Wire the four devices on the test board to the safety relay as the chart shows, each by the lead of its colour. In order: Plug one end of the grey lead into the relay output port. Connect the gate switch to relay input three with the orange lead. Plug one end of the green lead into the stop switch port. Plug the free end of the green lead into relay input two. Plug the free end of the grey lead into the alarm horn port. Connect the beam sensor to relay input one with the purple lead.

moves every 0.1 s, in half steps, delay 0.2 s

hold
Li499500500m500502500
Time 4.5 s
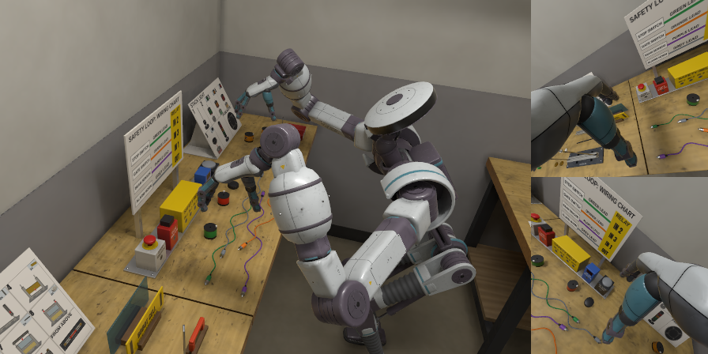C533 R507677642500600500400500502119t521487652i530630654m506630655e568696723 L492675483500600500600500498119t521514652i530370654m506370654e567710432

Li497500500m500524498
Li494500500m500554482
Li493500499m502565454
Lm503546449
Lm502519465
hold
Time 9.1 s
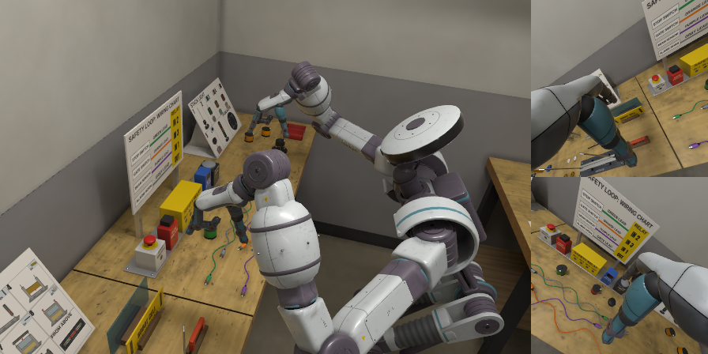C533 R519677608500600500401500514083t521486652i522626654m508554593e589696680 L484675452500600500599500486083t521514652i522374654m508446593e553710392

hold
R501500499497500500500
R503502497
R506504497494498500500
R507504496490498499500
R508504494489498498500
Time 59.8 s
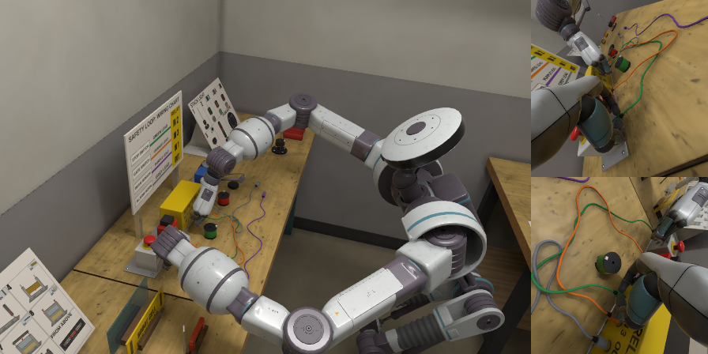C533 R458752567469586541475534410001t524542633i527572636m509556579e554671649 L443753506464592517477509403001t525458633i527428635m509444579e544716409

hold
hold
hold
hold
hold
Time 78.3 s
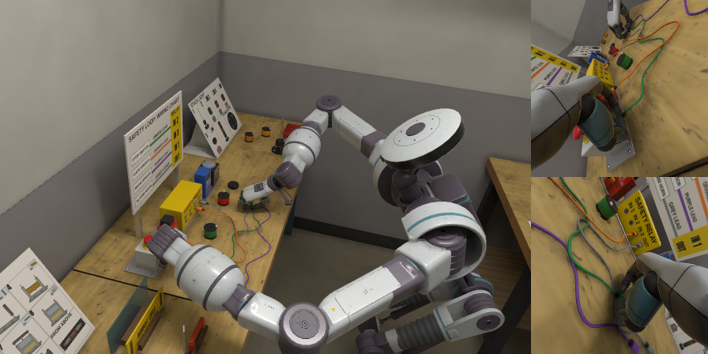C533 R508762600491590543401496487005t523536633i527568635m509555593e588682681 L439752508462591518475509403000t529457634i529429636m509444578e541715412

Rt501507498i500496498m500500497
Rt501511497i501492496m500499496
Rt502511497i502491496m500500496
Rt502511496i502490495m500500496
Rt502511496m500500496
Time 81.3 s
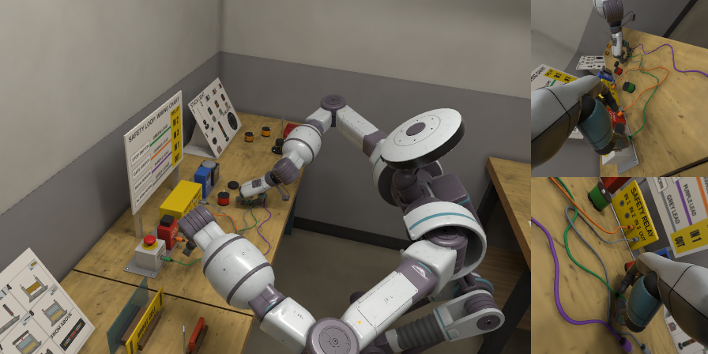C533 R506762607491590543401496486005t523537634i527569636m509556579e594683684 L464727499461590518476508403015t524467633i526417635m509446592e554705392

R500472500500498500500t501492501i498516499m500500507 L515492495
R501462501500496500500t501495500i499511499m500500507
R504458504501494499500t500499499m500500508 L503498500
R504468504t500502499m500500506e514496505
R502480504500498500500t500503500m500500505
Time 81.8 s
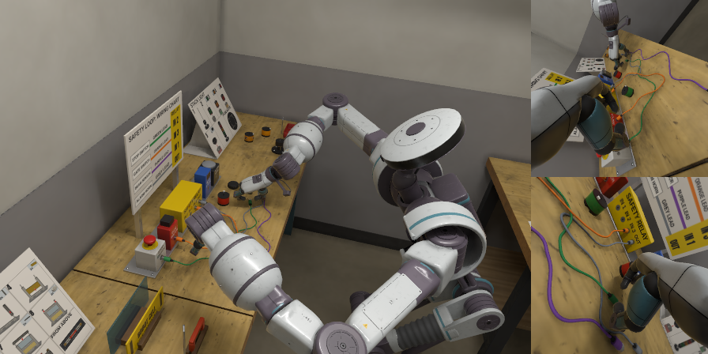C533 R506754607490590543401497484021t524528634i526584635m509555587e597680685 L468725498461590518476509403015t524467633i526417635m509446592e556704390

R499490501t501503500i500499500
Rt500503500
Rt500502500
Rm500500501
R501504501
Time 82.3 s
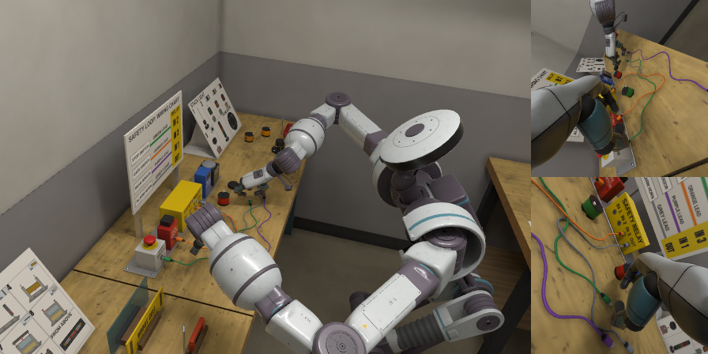C533 R506751608490590543402497483016t524533633i526583635m509555592e598680686 L468725498461591518475509403015t524467633i526417635m509446592e556705390

R503512500500508500500
R504524498500518500500
R503534500
R501536501501504501500
R501532501
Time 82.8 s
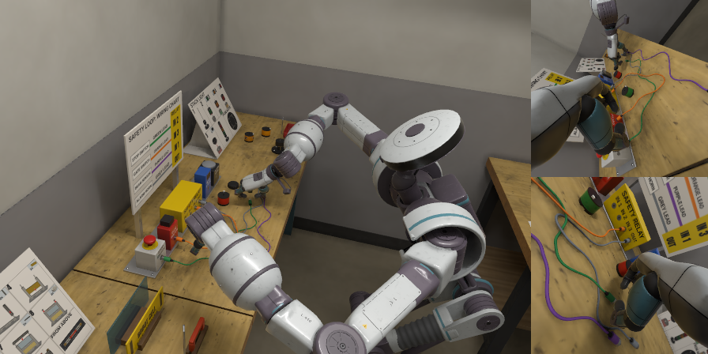C533 R507756608493590543400497491015t524533633i526583635m509555593e594680684 L467725498461591518475509403015t524467633i526417635m509446592e556705390

R500526500t500501500i500498500
R500518500t500500499i500499500
R499512499t500503499i500496499m500500498
R500506500t500502500i500498500m500499500
Rt500502499i500497499m500500499
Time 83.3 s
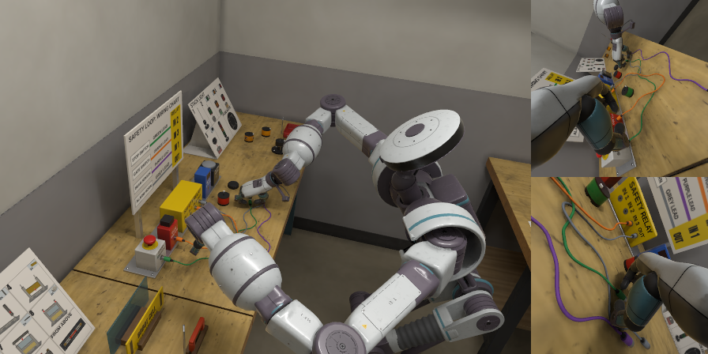C533 R507762608493590544400496491014t524534633i526581635m509555593e593682684 L468725499461591518475509403015t524467633i526417635m509446592e556705390

Rt501505498i501494498m500500497
R500504500t501508497i502491497m500499496
R500504500t501508498m500500496
R500500500t500506499i500495499m500500496
Rt500505499i500495499m500500496
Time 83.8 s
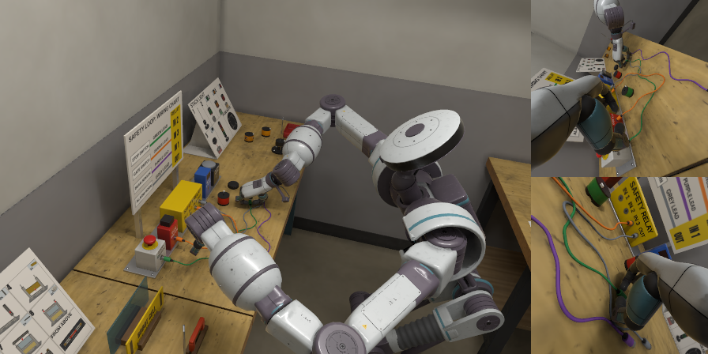C533 R507763608493590544400496491001t525542630i528573632m509554588e593682684 L468725499461591518475509403015t524467633i526417635m509446592e556705390

Rt500506499i501494499m500500496
Rt500507498i501493498m500500496
Ri501492498m500500496
Rt501508497m500500496
Ri501492497m500501497
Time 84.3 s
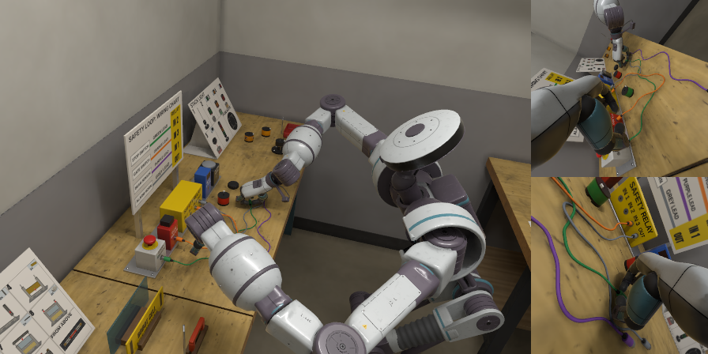C533 R507762608493590544400496491001t524543632i527573634m509554582e593682684 L468725498461591518475509403015t524467633i526417635m509446592e556705390

Rt501509497i501491497
R500502503m500501499
hold
hold
R500484503
R499464501500498500500
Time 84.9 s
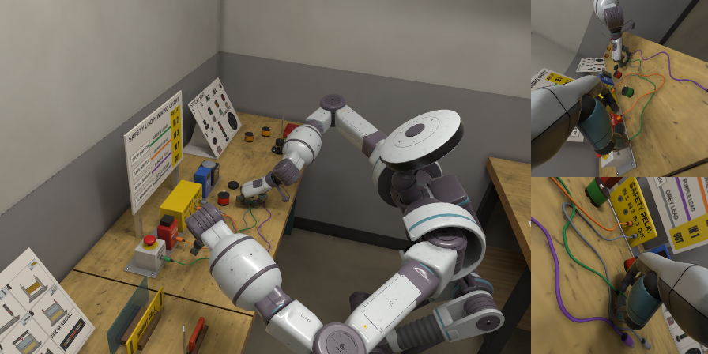C533 R507762608492590544400496491001t524542633i527572635m509556578e593682684 L468725498461591518475509403015t524467633i526417635m509446592e556705390

R496436496501490499500t501508496i501493496
R493420487504482493500t501505497i501496497
R480422478505474491500t501504498e501468496
R466436469507466490500t501505498e487470488
R459454462507464490500t501506497i501494497e474472481
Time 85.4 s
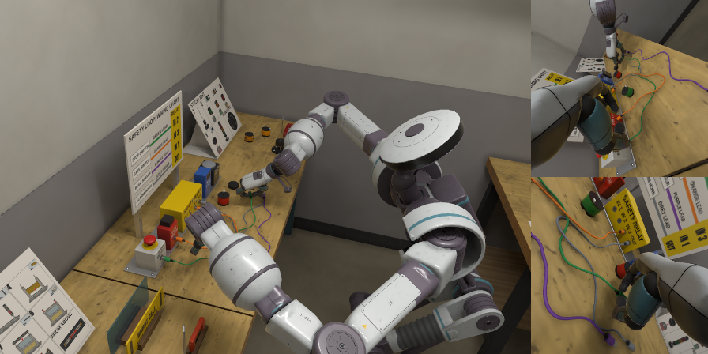C533 R506748606491589545402499481001t524543633i527572635m509556578e595675684 L468725499461591518475509403015t524467633i526417635m509446592e556705390

R458466455507464490500t501507497i501493497e465470476
R459480453505464489500t501508496i501492496e462478476
R459488453505464489500t501509496i502491496
R458496457505464491500
R458502457505464491500t501510496
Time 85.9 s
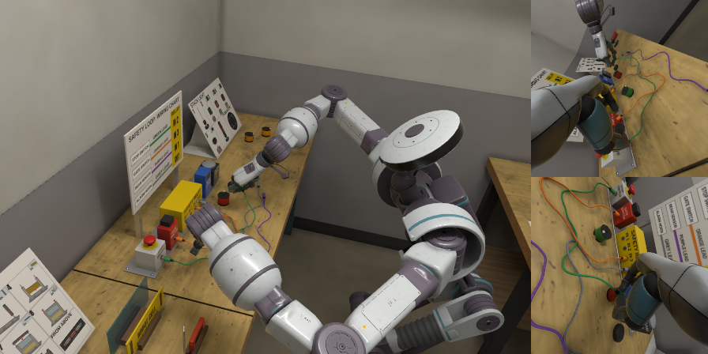C533 R495738595484587547414511450001t524542633i527572635m509556578e586668677 L467725498461591518475509403015t524467633i526417635m509446592e556705390

R458502457505464489500
R456502456505464489500
R456500456505464491500e458496469
R456502456505464491500
R452506458505464489500
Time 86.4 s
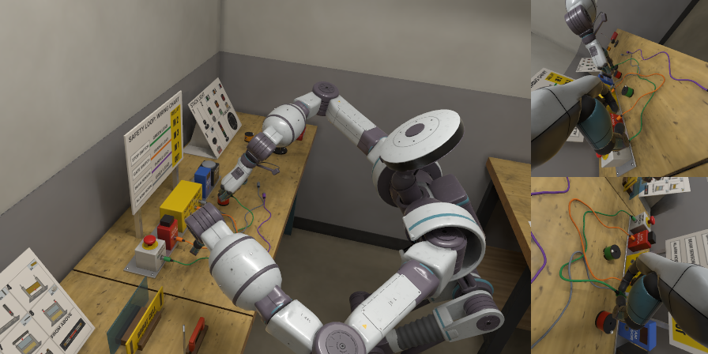C533 R483738582477586546438523425001t524543633i528572635m509556578e574664668 L468725498461591518475508403015t524467633i526417635m509446592e556705390

R449510458505464489500
R448520459505468491500
R447528463504472493500e449518455
R451534473503478494500e455524460
R456540483503486497500e465526470
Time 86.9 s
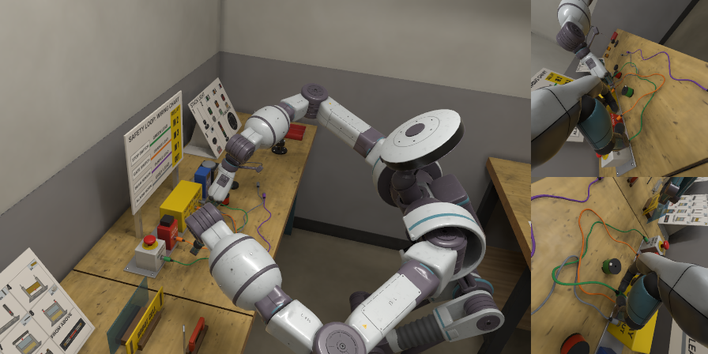C533 R469741571471586542467532411001t524543633i528572635m509556578e560665655 L468725498461591518476508403015t524467633i526417635m509446592e556705390

R466538493
R474534498
R482526502t502508497i501492496
R489518503t502505498i500495497
R494510503t502504499i500496498
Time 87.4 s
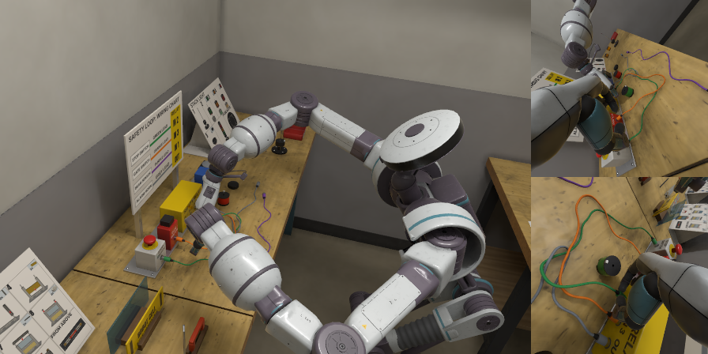C533 R459751567469586541476535409001t524543633i528572635m509556578e554670649 L468725498461591518475508403015t524467633i526417635m509446592e556705390

R499504501t501504498
hold
R500500500500498500500
R500500500
hold
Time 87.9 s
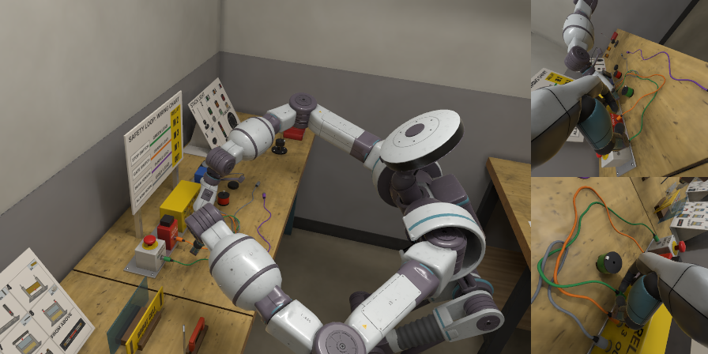C533 R458752568469586541476534409001t525542633i527572635m509556578e554671649 L468725498461591518475509403015t524467633i526417635m509446592e556705390

hold
hold
R496502499
R494502497
R494502500
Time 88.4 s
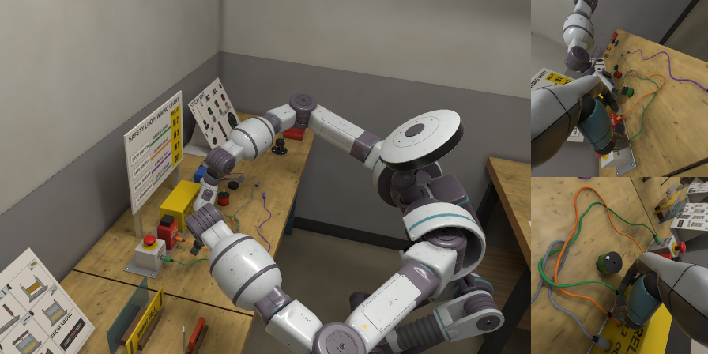C533 R458753568469586541476534409001t525542633i527572635m509556578e553671649 L468725499461591518475509403015t524467633i526417635m509446592e556705390

R493500502
hold
R494500500500500503500
R493498502502496510500
R493498502502496510500
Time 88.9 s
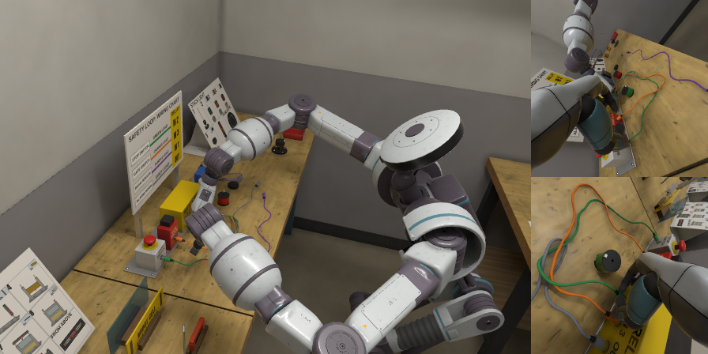C533 R456753568468586541476534409001t525542633i527572635m509556578e553671648 L468725499461591518475509403015t524467633i526417635m509446592e556705390

Rt500505498i501495498
Rt500506497i501494497
Rt500507497
Rt500508496i501493496
Rt501514494i503488494m500500501
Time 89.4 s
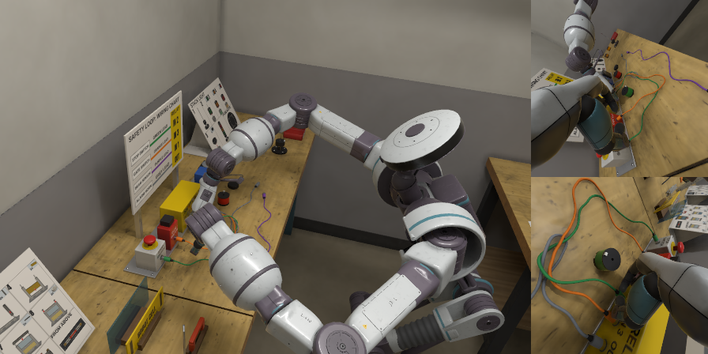C533 R456753568464584541476534409001t526542633i527572635m509556578e554671649 L468725498461591518475509403015t524467633i526417635m509446592e556705390

R497500503t502520489i504482489
Rt502521488i504481488
R496500502t501522488i503480488
R494500503t502522488
R492500503m500500499
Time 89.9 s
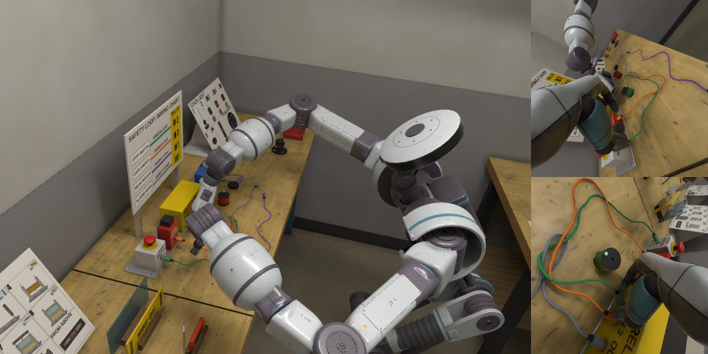C533 R456753568464584541476534409001t526542634i527572635m509556579e554671649 L468725498461591518475509403015t524467633i526417635m509446592e556705390

R492500503
R490500502
R489500503
R487502505
R487502505
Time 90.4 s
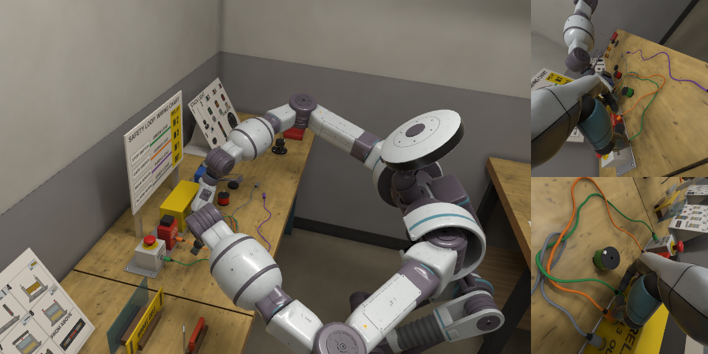C533 R455752568464584541476534409001t526542634i528572635m509556578e553671649 L468725498461591518475509403015t524467633i526417635m509446592e556705390

R486502503
R486500503
R486500506
R485500505
hold
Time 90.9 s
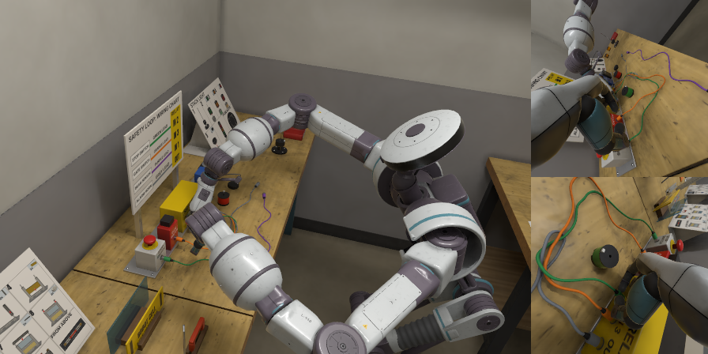C533 R454752568464584541476534409001t527542634i529572635m509556578e553671648 L468725498461590518475509403015t524467633i526417635m509446592e556705390

hold
hold
R497500503
R506500500
R507500498500500500500
Rt500520489i502482489
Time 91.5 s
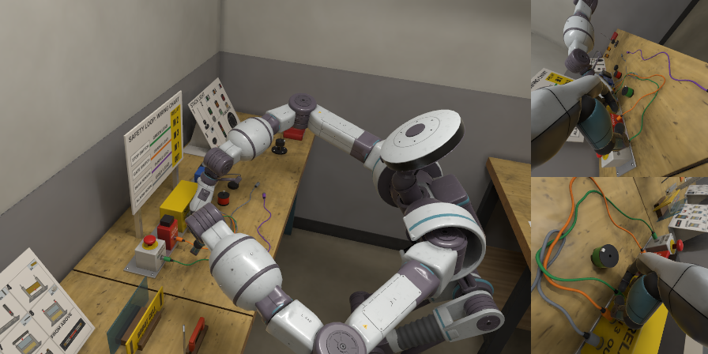C533 R454752568464584541476534409001t527543634i528572635m509556578e553671649 L467725498461591518475509403015t524467633i526417635m509446592e556705390

Rt501521488
Ri502480488
Rt502521488
hold
Rt502511494i501490494
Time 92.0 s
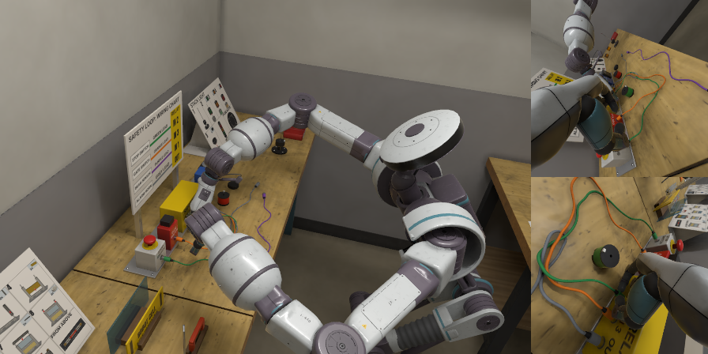C533 R454753569464584541476534409000t525543634i529571636m509556578e553671649 L467725499462591518475509403015t524467633i526417635m509446592e556705390

R499498499t501500500i501500500
hold
R499500499t500499500i500501500
R501494496t500499500i500501500e499502499
R508482491t500498499i500502499e501498501
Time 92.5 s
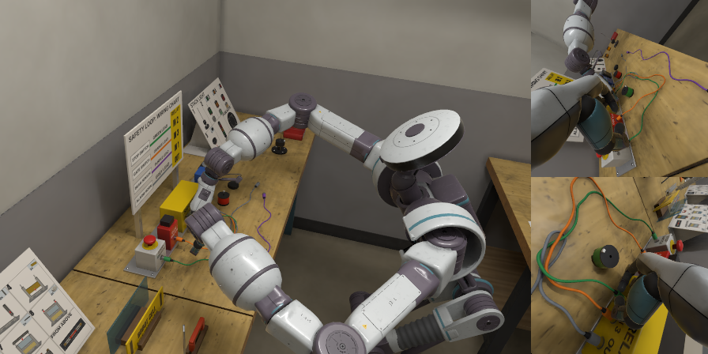C533 R454752568463584541476534409002t526542634i529572636m509556578e553671649 L468725498461591518475509403015t524467633i526417635m509446592e556705390

R521462487500502500500t500497500i500503500
R535438489499508501500t499495500i499506500m500499506
R551436504499516504500t499498500i498503500m500498509
R559446531497528506500t499497499i497504499m500499510
R558468552496534507500t499494500i497506499m500500507e554482551
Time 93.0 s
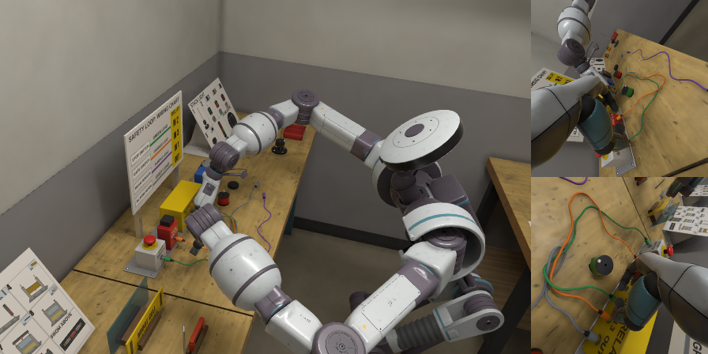C533 R461741567464583542470533410008t525537634i528578636m509554584e557664652 L468725498462591518475509403015t524467633i526417635m509446592e556705390

R549484559496536507500t499495500m500501505e551498551
R543496560495536506500
R539500558496536507500m500500502
R539500555496536507500
R539498555496536507500
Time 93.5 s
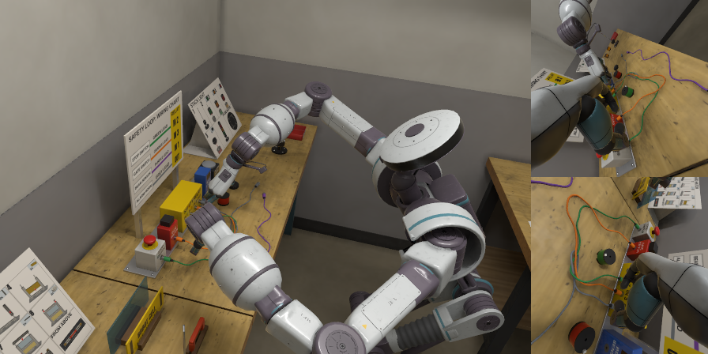C533 R475736582474583549440525424016t524533633i525584635m509554592e571662665 L467725499462591518475509403015t524467633i526417635m509446592e556705390

R536498553496536507500e536506529
R534498548499536507500e531510526
R534500548499538507500
R533500550496538507500
R533500550496536507500
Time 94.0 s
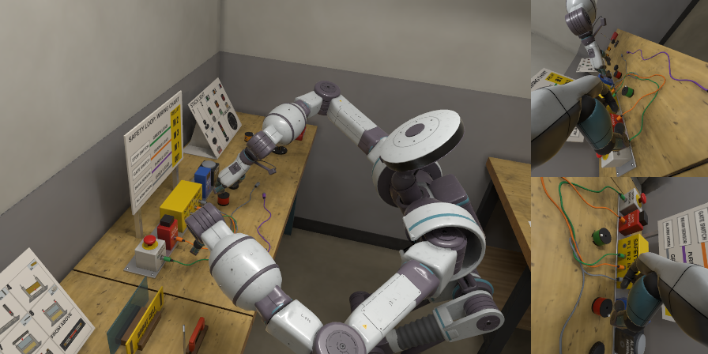C533 R485736597485584552416517448016t524532634i525584635m509554593e581664673 L468725499461591518475509403015t524467633i526417635m509446592e556705390

R533500550497536506500
R531498551499536507500
R531498551497536509500e529514519
R533500553496536507500e530518520
R534502554497536506500e530516520
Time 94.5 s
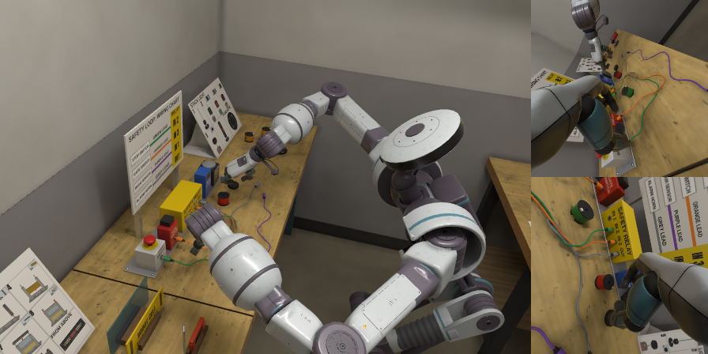C533 R494736611497586552403509479016t524532634i525584635m509554593e590667680 L468725498461591518475509403015t524467633i526417635m509446592e556705390

R536500555499536507500
R537498557499536507500
R539498561496536507500
R542502564496536507500
R542512561497534506500
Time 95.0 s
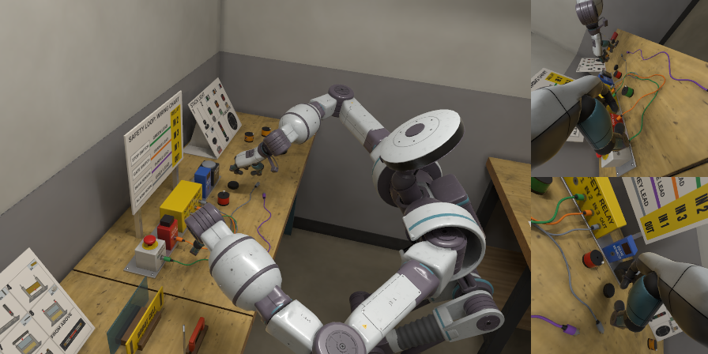C533 R504736627507588547401501513016t524532634i525584635m509554593e601671686 L467725498462591518475509403015t524467633i526417635m509446592e556705390

R539522555499530504500
R531536546499524504500
R522546535500520503500e516528509
R512548522500514503500
R505546510
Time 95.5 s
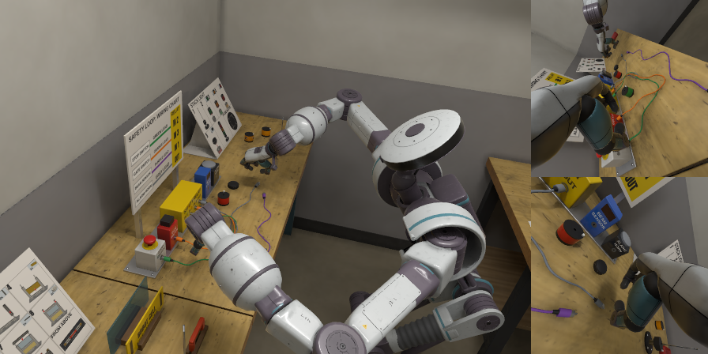C533 R514743640514590542408497538016t524532634i525584635m509554593e610678690 L468725499461591518475509403015t524467633i526417635m509446592e556705390

R501536501
R500526500
R500516500
hold
hold
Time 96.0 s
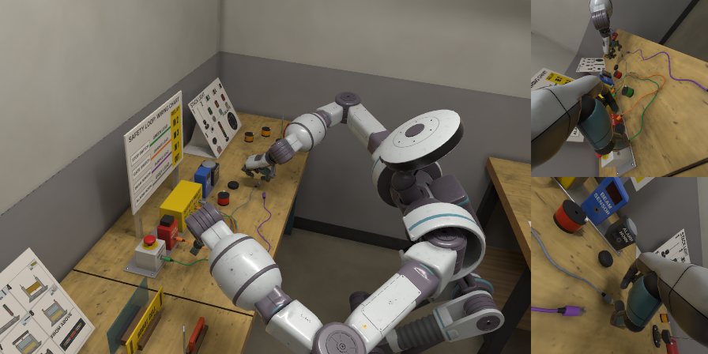C533 R514752642515590541409496541016t524532634i525584635m509554593e610680690 L468725498461591518475509403015t524467633i526417635m509446592e556705390

hold
R499510501500502500500
R499522504
R499532504500502497500
R500534503
R499530501500500500500
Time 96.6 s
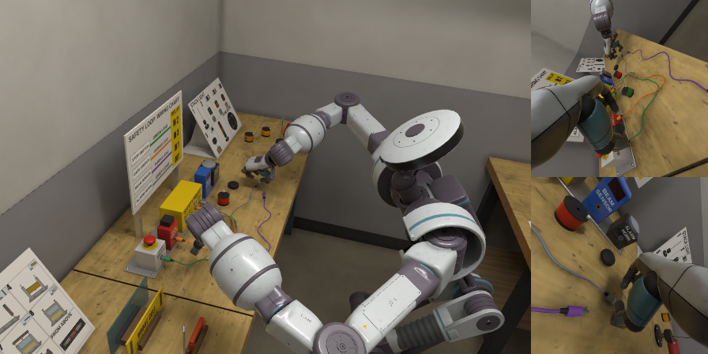C533 R514755642515590541409497541016t524532634i525584635m509554593e608681690 L468725498461591518475509403015t524467633i526417635m509446592e556705390

R499524501t500502500i500498500
R500516500t500501500i500499500
R500512500t501504499i501497499m500500498
Rt500502500i500498500m499500500
R500502500t500502499i500497499m499500500
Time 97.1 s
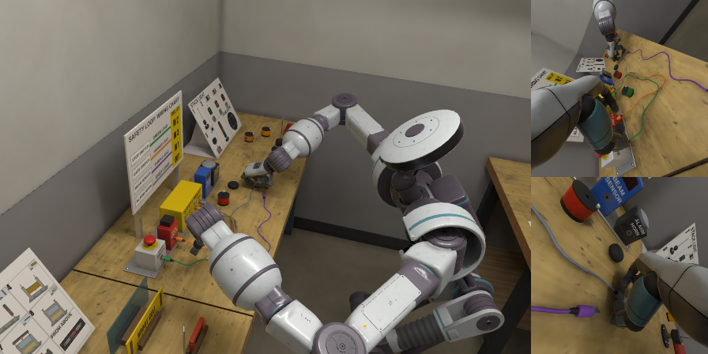C533 R514762642516590541409497542014t524534633i526583635m509554593e607682690 L468725499461591518475509403015t524467633i526417635m509446592e556705390

Rt501505498i501495498m500500497
Rt501508497i502491497
Rt501508498m501500496
Rt500506499i500495499m500500496
Rt500505499i500496499m500500496
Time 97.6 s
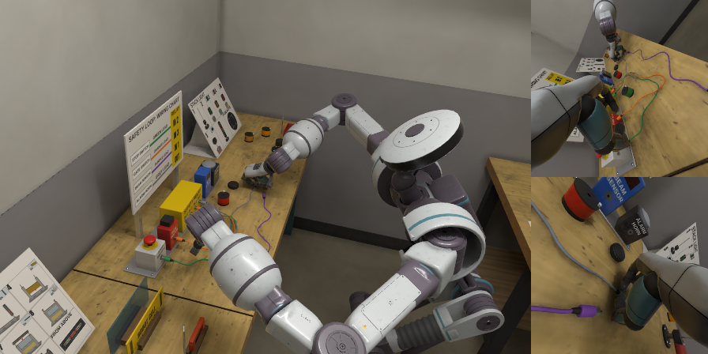C533 R514762642516590541409497542002t525541631i527574632m508554589e607682690 L468725499461591518475509403015t524467633i526417635m509446592e556705390

Rt500506498i500494499m500500496
Rt500506498i501493498m500500496
Rt500507498i501492498m500500496
Rt501508497m500500496
Ri501492497m500501497
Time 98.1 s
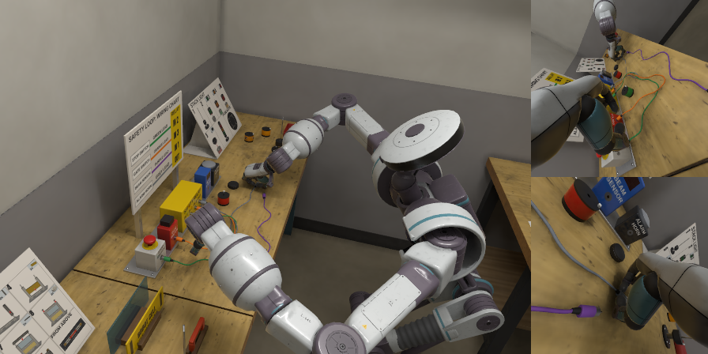C533 R514762642516590541409497542001t524543632i527573634m509554582e607682690 L468725498461591518475509403015t524467633i526417635m509446592e556705390

Ri501491496
Rt501509496m500501499
R501502501
hold
hold
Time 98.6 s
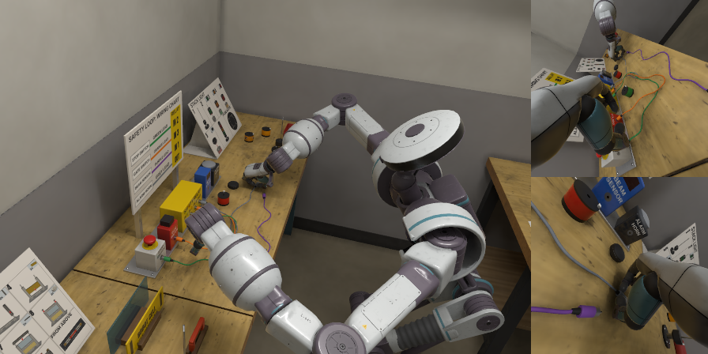C533 R514762642516590541409497542001t524543632i527573634m509556579e607682690 L468725498461591518475509403015t524467633i526417635m509446592e556705390

R499484501
R499466501500498500500
R497452500500490500500t501506498i501494498
R499448499500480500500t501503499i501497499
R496450499499470501500
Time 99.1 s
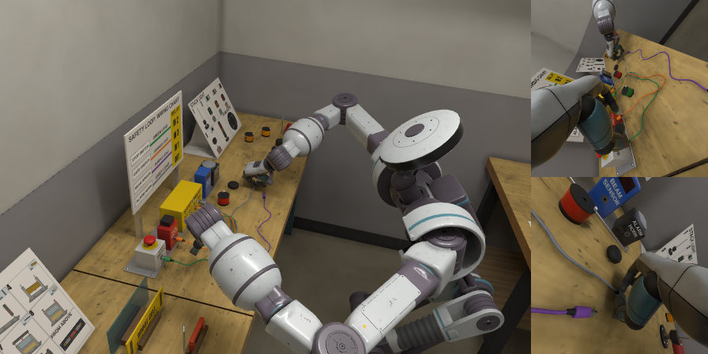C533 R514757643515590541408497540001t524543633i527573635m509556579e610681690 L467725499462591518475509403015t524467633i526417635m509446592e556705390

R493456499499464501500t501505498i501496498
R490464499497462500500i501495497
R486468498497460500500t501506497i501494497
R484474499497460503500t501507497i501493497
R483478498497462503500t501508496i501492496
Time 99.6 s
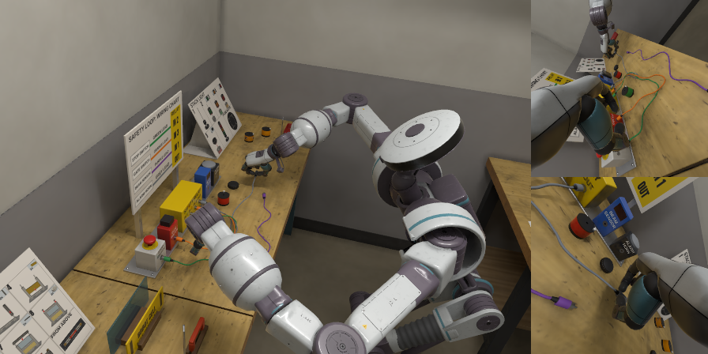C533 R511745642502590543401497511001t525543633i527573635m509556579e622683694 L468725499461591518475509403015t524467633i526417635m509446592e556705390

R480482498497462500500t501509496
R479486496497462500500t501510496i501491495
R476488497497460503500
R476492499497460503500
R476496499496462502500
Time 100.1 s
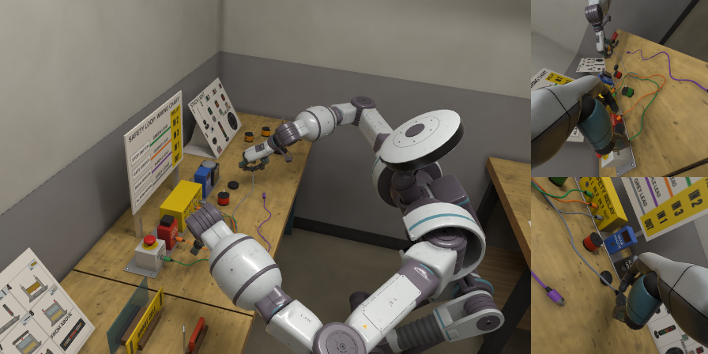C533 R505740641486591540403496475001t525543633i527573635m509556578e630686696 L468725498461591518475509403015t524467633i526417635m509446592e556705390

R476498499496462502500
R474500498497462500500
R473502497497460500500
R472504498496460502500
R470506500496462502500e486502500
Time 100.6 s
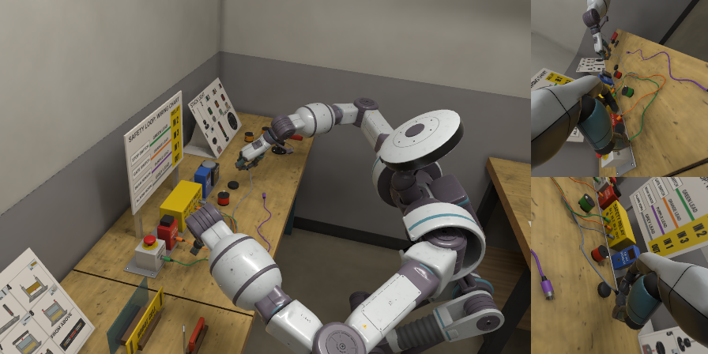C533 R498739640472591531419495442001t525543633i527573635m509556578e631687696 L468725499461591518475509403015t524467633i526417635m509446592e556705390

R470508502497462500500
R470510502499462501500
R469510501499462501500
R469514501497462500500
R470518502497466500500
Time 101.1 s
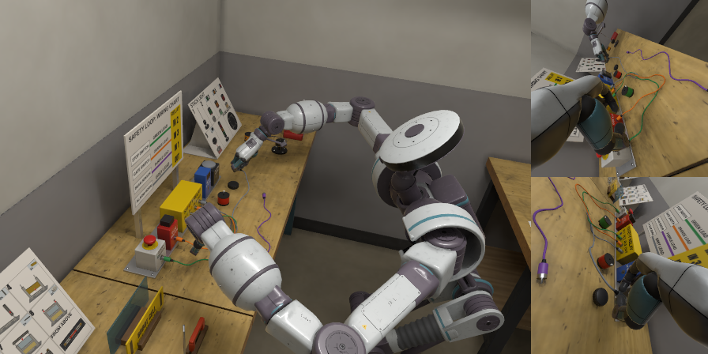C533 R490740639462591517445493417001t525543633i527573635m509556578e625685695 L467725499461591518475508403015t524467633i526417635m509446592e556705390

R470520502499470501500
R470524502499476501500
R470528502500484500500
R472530504500492500500
R476530505t500507497i501493497
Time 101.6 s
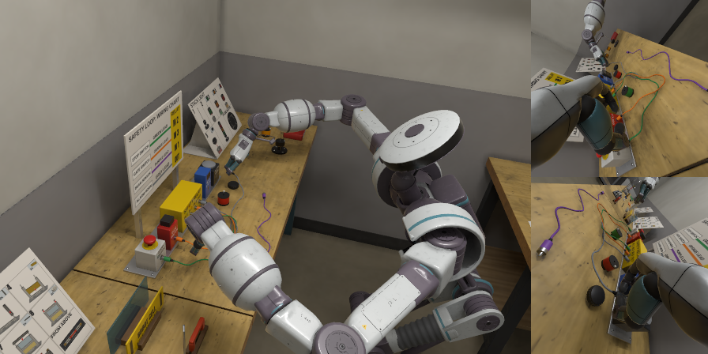C533 R481746639459591505470491405001t525543633i527573635m509556578e614683692 L468725499461591518475508403015t524467633i526417635m509446592e556705390

R482526505t500504498i501496498
R489518503
R493510502
hold
hold
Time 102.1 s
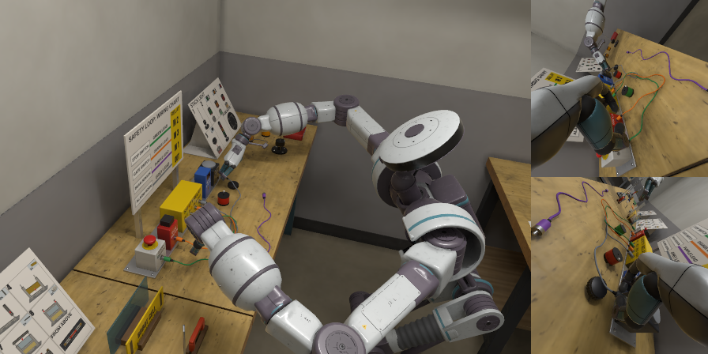C533 R476752639459591504472491404001t524543634i527572635m509556578e609684691 L468725499461591518475508403015t524467633i526417635m509446592e556705390

hold
hold
hold
hold
hold
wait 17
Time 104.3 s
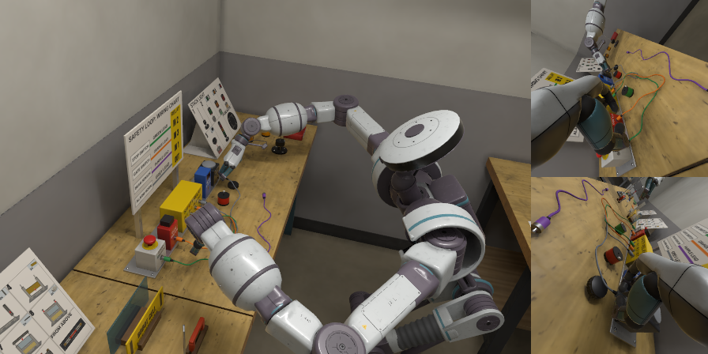C533 R476752639459591504472491404001t524543634i527572635m509556578e609684691 L468725498461591518475509403015t524467633i526417635m509446592e556705390

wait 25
R500502500t501505497
R499504499
R496506499
R494506497
R494506497
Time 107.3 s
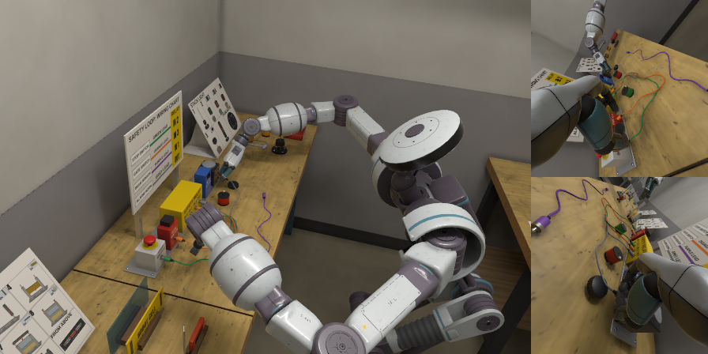C533 R476753639459591504472491404001t525543633i527573635m509556578e608684690 L468725499461591518475509403015t524467633i526417635m509446592e556705390

R496504499
hold
hold
hold
hold
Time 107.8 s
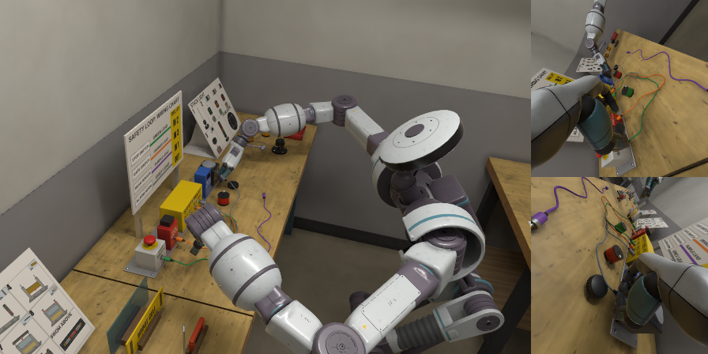C533 R475754639459591504472491404001t525543633i527573635m509556578e607684690 L468725498461591518475509403015t524467633i526417635m509446592e556705390

hold
R499500499
R497500500
R496500502
R496500502
hold
R497500500
R496498502
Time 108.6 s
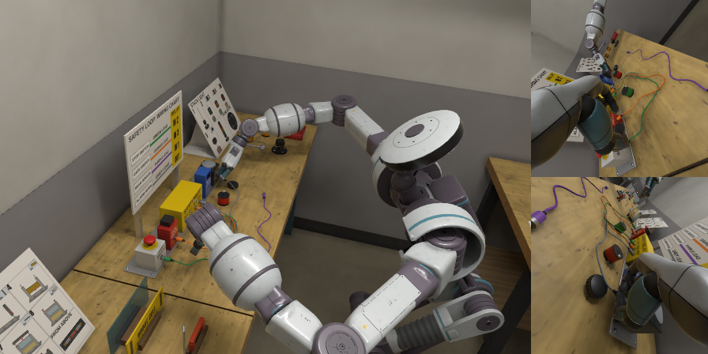C533 R474754639459591504472491404001t525543633i527573635m509556578e607684690 L468725499461591518475509403015t524467633i526417635m509446592e556705390

hold
R497498503
R497496503t500507497i501494498
R496496504t500508497i501493497
Rt500508496
